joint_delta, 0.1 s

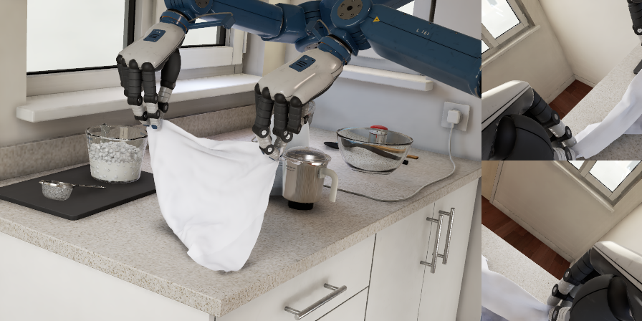R joints -37 55 45 110 70 -64 -8, 491 -710 220, 0 0 -100, 100 2 0, 0, tips 22 56 177, 34 73 178, 9 71 178, -15 61 80, -31 59 72. L joints 60 -13 -87 93 25 -88 84, 492 -414 218, -5 -14 -99, -94 33 0, 0, tips 21 -54 177, 34 -71 178, 9 -71 179, -14 -61 80, -31 -59 72. Torso joints 621. Camera 1674 309 532, -81 -54 -24, -57 82 8

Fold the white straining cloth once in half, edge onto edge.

R538555474481505493539500t500510497i499495498m499494497r500500500l501500500 L564504508477561521514500t500489496i498505498m499506497r500500500l501500500
